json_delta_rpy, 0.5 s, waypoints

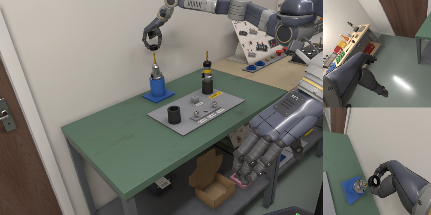R 521 -671 283, 0 0 -100, 90 -44 0, 34, tips 15 20 124, 24 69 125, 5 68 125, -10 43 56, -22 42 51. L 504 318 328, 0 0 -100, -100 0 0, 96, tips 15 12 123, 21 -106 124, 4 -106 125, -13 -107 122, -28 -104 102. Base. Camera 743 647 660, -15 -86 -48, -97 22 -9

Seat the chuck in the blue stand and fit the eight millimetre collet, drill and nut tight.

{"right": {"position": {"x": 1.9, "y": -0.2, "z": -43.0}, "grip": 0.19, "thumb": {"thumb_x": 1.8, "thumb_y": 18.2, "thumb_z": -3.9}, "index": {"index_x": -0.8, "index_y": -9.4, "index_z": -1.9}, "middle": {"middle_x": 0.6, "middle_y": -7.9, "middle_z": -2.5}, "ring": {"ring_x": -0.2, "ring_y": 0.3, "ring_z": -0.2}, "little": {"little_x": 0.7, "little_y": -0.9, "little_z": 0.7}}, "left": {"position": {"x": 0.6, "y": 0.0, "z": -0.3}}}
